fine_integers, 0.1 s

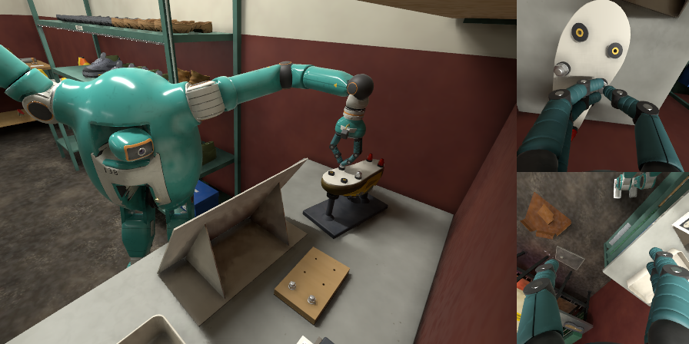R 365 -306 468, 0 0 -100, 0 100 0, 126, tips 0 -75 146, 12 74 147, -12 74 147. L 116 681 208, -1 0 -100, -61 -79 0, 0, tips 0 9 145, 12 -7 145, -12 -9 146. Base. Camera 850 334 600, -86 8 -51, 7 100 4
36457,-30618,46762,5,31399,4,12610,0,-7489,14559,1151,7363,14674,-1152,7363,14674,11638,68080,20817,29706,-10181,-76,0,0,893,14450,1152,-681,14538,-1152,-940,14637,0,0,0

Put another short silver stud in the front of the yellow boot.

36473,-30590,46756,4,31402,-1,12610,0,-7487,14559,1151,7360,14675,-1152,7360,14675,11708,68152,20717,29836,-9791,-76,0,0,893,14350,1151,-581,14438,-1151,-940,14537,1,-4,1
